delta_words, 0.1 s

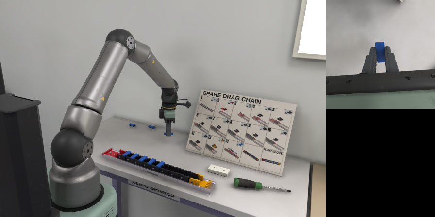R 37 531 1196, 0 100 0, 6 0 -100, 15. Base. Camera 603, 1 32 95, 100 -2 0

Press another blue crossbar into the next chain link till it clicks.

R up 2 near 31 ccw 9 close 15 B500500500
